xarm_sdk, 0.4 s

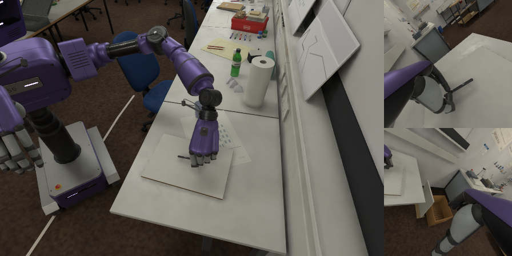R 661 52 320, 0 0 -100, 100 0 0, 168, tips 26 -18 216, 37 182 218, 7 183 219, -22 184 213, -49 181 180. L 900 665 34, 2 1 -100, -71 71 -1, 0, tips 29 -64 195, 31 -96 198, 12 -78 112, -17 -73 100, -38 -72 91. Camera 1433 297 977, -58 36 -73, 53 85 0
right.set_servo_cartesian([661.2, 52.1, 319.7, -179.9, 0.1, 90.0])
right.set_gripper_position(850)
right.move_thumb(26.2, -18.4, 216.2)
right.move_index(36.9, 182.3, 218.3)
right.move_middle(6.9, 183.1, 219.3)
right.move_ring(-21.9, 183.8, 212.8)
right.move_little(-49.1, 180.7, 180.0)
left.set_servo_cartesian([900.0, 665.3, 34.1, -179.5, 1.2, -135.0])
left.set_gripper_position(0)
left.move_thumb(29.1, -64.0, 195.4)
left.move_index(31.4, -96.0, 197.8)
left.move_middle(11.8, -77.7, 112.4)
left.move_ring(-17.3, -73.4, 100.4)
left.move_little(-38.2, -72.2, 90.9)

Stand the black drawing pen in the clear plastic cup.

right.set_servo_cartesian([660.7, 51.9, 319.9, -180.0, 0.0, 90.0])
left.set_servo_cartesian([882.9, 680.7, 111.0, -179.7, 7.6, -134.9])
left.move_thumb(29.4, -67.3, 194.3)
left.move_index(31.5, -93.7, 196.6)
left.move_middle(11.7, -77.7, 112.3)
left.move_ring(-17.5, -73.7, 100.0)
left.move_little(-37.5, -72.2, 90.8)
